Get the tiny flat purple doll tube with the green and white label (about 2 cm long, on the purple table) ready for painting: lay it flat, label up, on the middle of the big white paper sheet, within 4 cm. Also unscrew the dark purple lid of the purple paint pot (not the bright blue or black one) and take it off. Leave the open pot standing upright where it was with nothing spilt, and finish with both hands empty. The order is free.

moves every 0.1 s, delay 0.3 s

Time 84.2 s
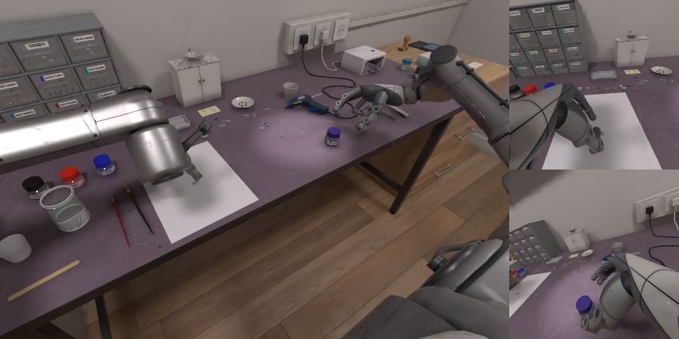C543 R564602412428558463454500589069t512508633i525594636m507594635r489543571e617578321 L459610365532587537576500436006t517465622i519433624m507453580r489457571e389552284

hold
hold
L500499499
hold
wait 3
R500498498
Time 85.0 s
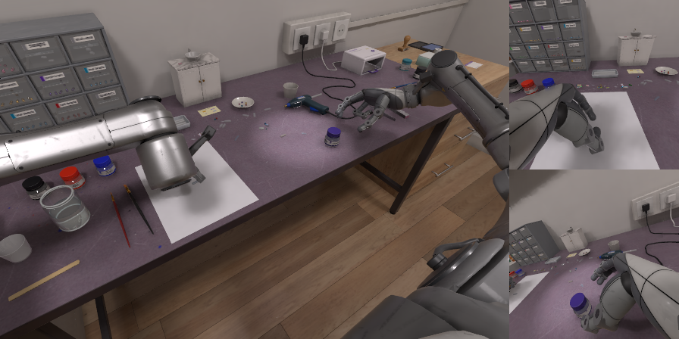C543 R566604413427557463455500589069t512508633i525594636m507594635r489543571e616579322 L459613367531586540579500438006t517465622i519433624m507453580r489457571e391555286

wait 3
L500501499
L500503499
L499505499
L499506499
L499507499
L500506499
L500505499
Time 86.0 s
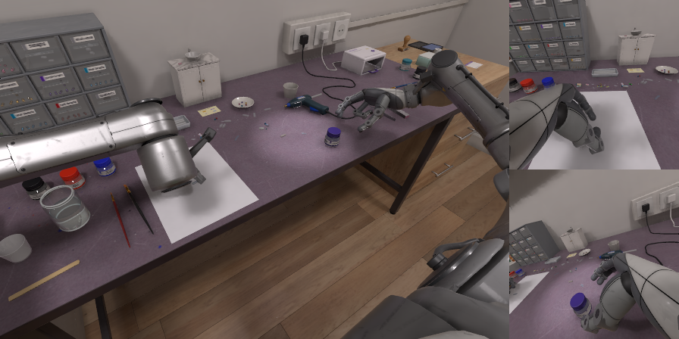C543 R566604413427557463455500589069t512508633i525594636m507594635r489543571e616579322 L459615367531586540579500438006t517465622i519433624m507453580r489457571e391556286

L500504498
L500503498
hold
L500499499
hold
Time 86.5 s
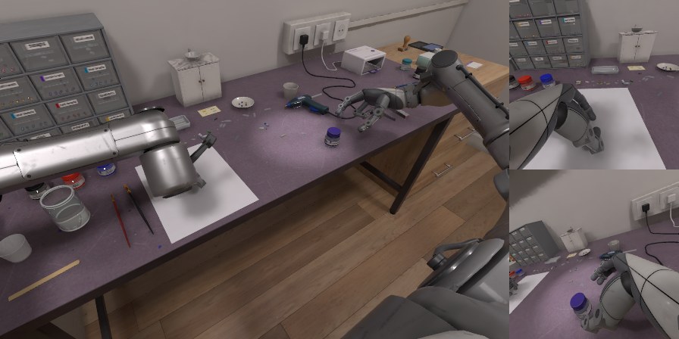C543 R566604413427557463455500589069t512508633i525594636m507594635r489543571e616579322 L459618367531586540579500438006t517465622i519433624m507453580r489457571e391558286

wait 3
L500499498
L501500497
L501500496
L501501496
L500501497
hold
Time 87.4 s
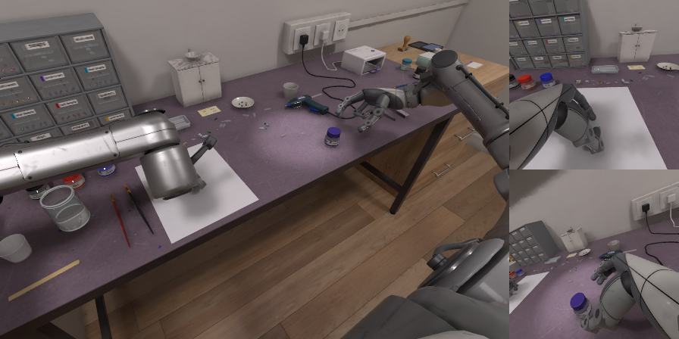C543 R566604413427557463455500589069t512508633i525594636m507594635r489543571e616579322 L459618366531586540579500438006t517465622i519433624m507453580r489457571e391558286

L499500499
L499501499
hold
L500500499
hold
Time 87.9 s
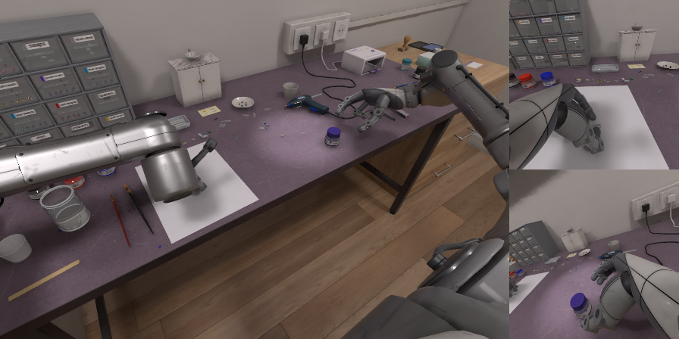C543 R566604413427557463455500589069t512508633i525594636m507594635r489543571e616579322 L459619366531586540579500438006t517465622i519433624m507453580r489457571e391559286

L500500499
L500501499
hold
L500500499
hold
L500500499
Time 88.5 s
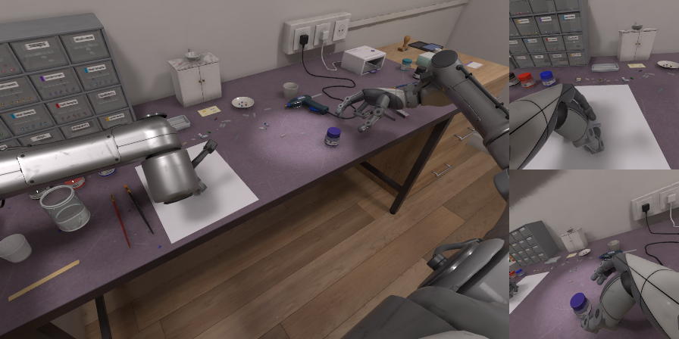C543 R566604413427557463455500589069t512508633i525594636m507594635r489543571e616579322 L459620366531586540579500438006t517465622i519433624m507453580r489457571e391559286

L500501499
L500499499
Lt500501500i499500500
hold
hold
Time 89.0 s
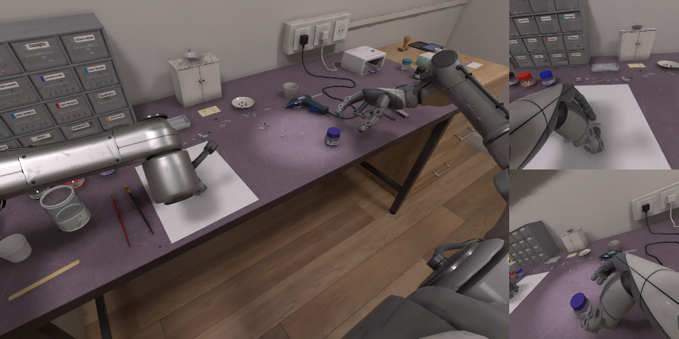C543 R566604413427557463455500589069t512508633i525594636m507594635r489543571e616579322 L459621366531586540579500438006t517465622i519433624m507453580r489457571e391559286

hold
hold
Li500499500
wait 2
L499500499
hold
L500500499
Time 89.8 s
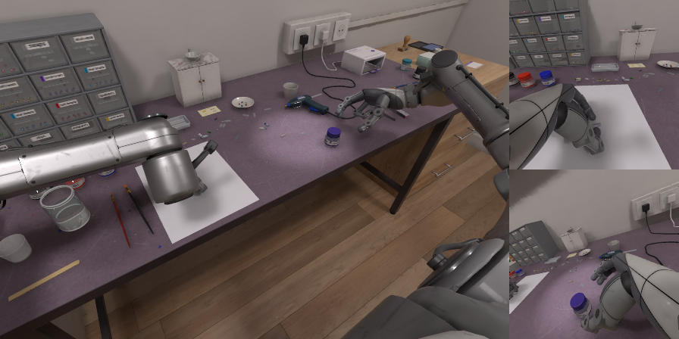C543 R566604413427557463455500589069t512508633i525594636m507594635r489543571e616579322 L459620366531586540579500438007t517466622i518433624m507453580r489457571e391559286

hold
Li499500500
hold
Lt500500501
Li500500501
